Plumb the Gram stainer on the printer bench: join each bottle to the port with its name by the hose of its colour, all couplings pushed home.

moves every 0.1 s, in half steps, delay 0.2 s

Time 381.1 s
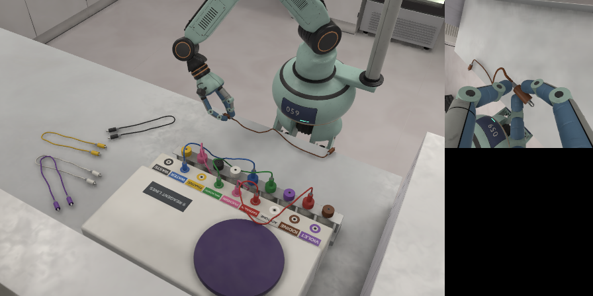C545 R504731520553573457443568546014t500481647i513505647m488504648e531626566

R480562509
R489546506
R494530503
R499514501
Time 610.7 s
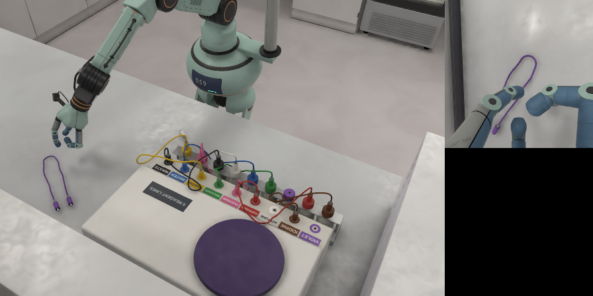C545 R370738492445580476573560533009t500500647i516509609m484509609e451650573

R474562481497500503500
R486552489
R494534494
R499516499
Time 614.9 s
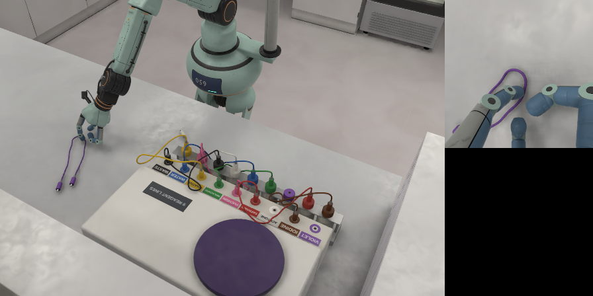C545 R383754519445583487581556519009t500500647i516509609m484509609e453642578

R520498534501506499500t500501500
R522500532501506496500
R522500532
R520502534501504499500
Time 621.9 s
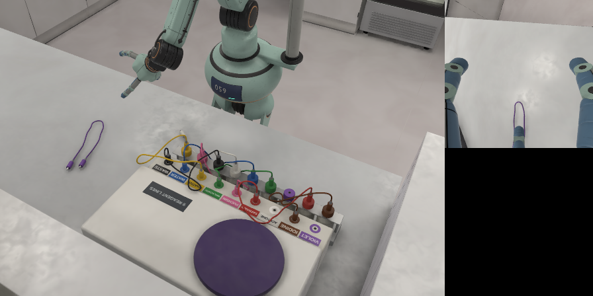C545 R428715553446566553547575454142t500418646i571541647m429541647e491620581

B500538501
B500538501
B500537500
B500536500
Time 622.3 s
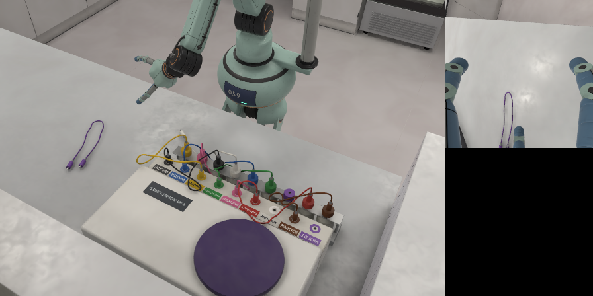C545 R442715545446566553547575454142t500418646i571541647m429541647e505620573

B500535501
B500532501
B500530500
B500528500
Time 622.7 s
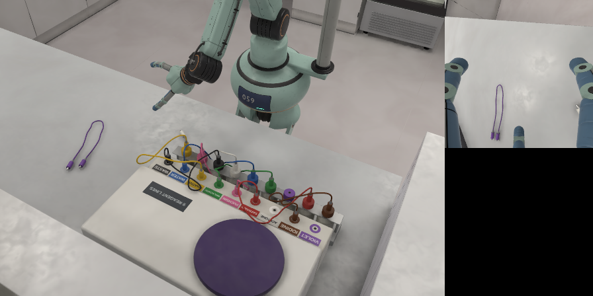C545 R456715537446566553547575454142t500418646i571541647m429541647e519620565

B500525500
B500521500
B500517500
B500514501
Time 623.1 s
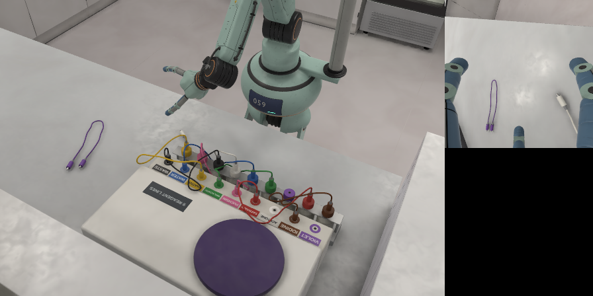C545 R466715531446566553547575454142t500418646i571541647m429541647e530620558

B500510501
B500506500
hold
hold
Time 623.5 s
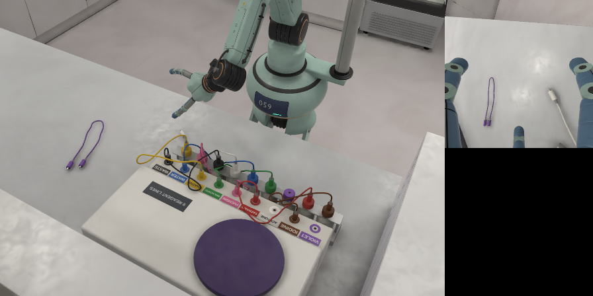C545 R471715528446566553547575454142t500418646i571541647m429541647e536620555

hold
hold
hold
R499512499t500508500i493496500m507496500
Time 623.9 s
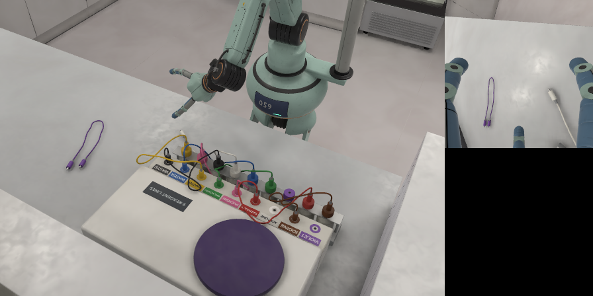C545 R471715528446566553547575454142t500418646i571541647m429541647e536620555

R496524496t500513500i489494500m511494500
R494538494t500512500
R494548492t500509500i491495499m508495499
R494552492t500506500i491495499m509495499
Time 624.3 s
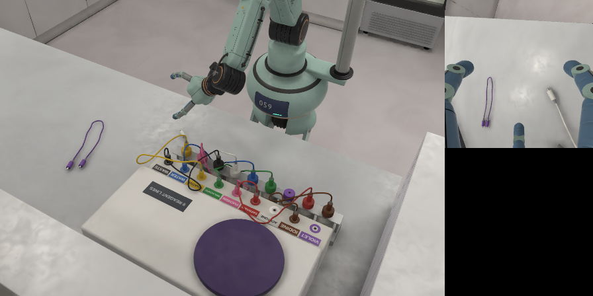C545 R470719527446566553547575454129t500428647i563536647m437536647e535621554

R494552492t500505500i490494500m509494500
R494552492t500505500i489494500m510494500
R494550492t500506500i489494500m511494500
R493550493t500507500i489494500m510494500
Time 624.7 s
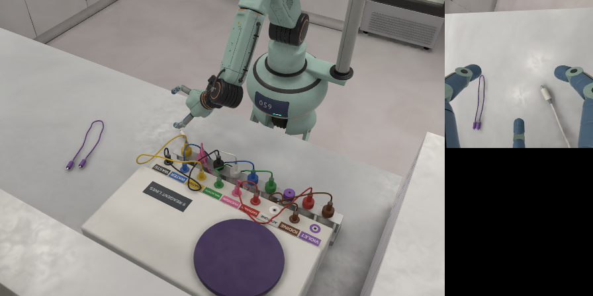C545 R469730526446566553547576454107t500436647i552530646m447530647e532627547

R493550493t500508500i489494500m510494500
R496548493t500508500i490494500m510494500
R496542493t500509500i490494500m510494500
R497534494t500509500i490494500m510494500
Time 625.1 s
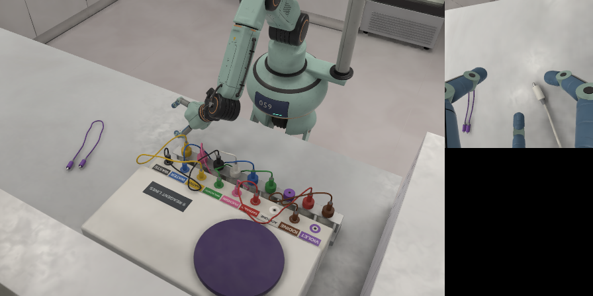C545 R468741524446566553547576454082t500445647i539523647m459523647e528634541

R499522496t500511500i490494500m510494500
R501510499t500512500i490494500m511494500
Rt500512500i490494500m511494500
R500500500t500512500i491495500m510494500
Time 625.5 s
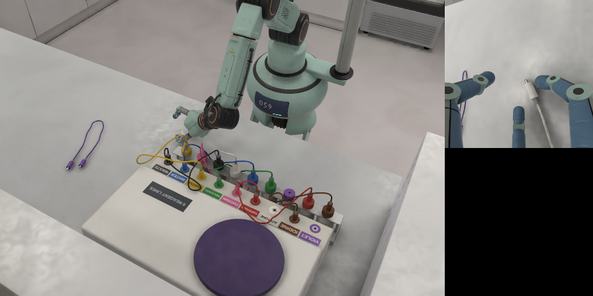C545 R467748523446566553547575454057t500457647i528516647m471517647e526639538

Rt500513500i496497500m505497500
Rt500513500i497498500m504498500
Rt500502499i496498499m504498499
Rt500508496i487493494m513492494
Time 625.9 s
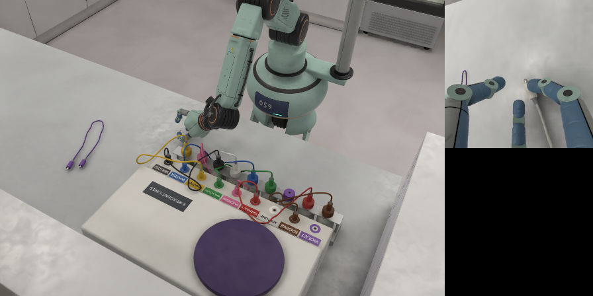C545 R467748523446566553547575454032t500472647i519511647m481511647e526639538

R500502500t500505499i495497498m505497498
R499504501499502499500t500513496i489494494m511494494
R497506500t500516493i485491490m515491490
R499508499499500499500t500498502i507504503m493504503
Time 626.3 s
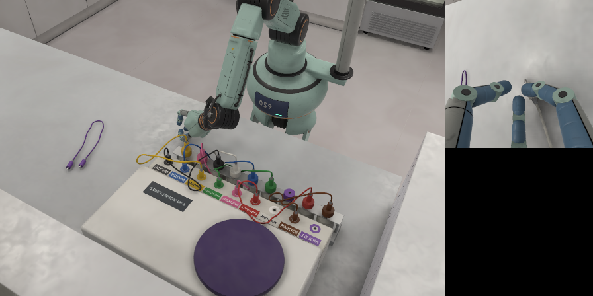C545 R467748523446566553547575454014t500481645i511506643m489506644e526639538

R500510497497498497500
R500510500
R499512501
R500512500
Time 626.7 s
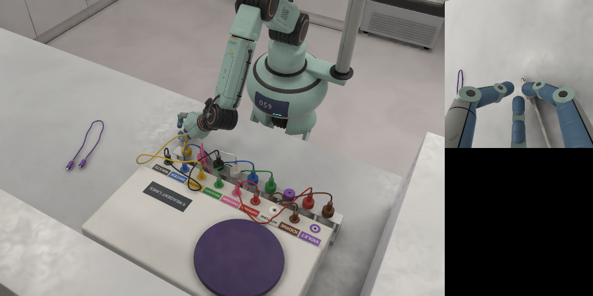C545 R467750523447568552548574453017t500482646i514508645m486508645e526639538

R500512500
R500510500499500499500
R500508500
Ri500501501
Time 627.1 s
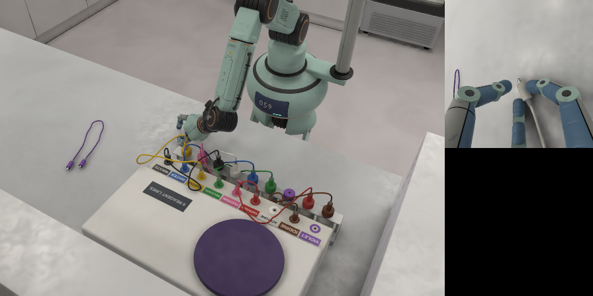C545 R467753523447568552549574453023t500480647i517510646m483510646e525641537

R500500500
Rm499503501
hold
Ri501502501
Ri501503501
Rm499503501
Ri496499500m504499500
R499502501i494498501m506497501
hold
Ri497499501m503499501
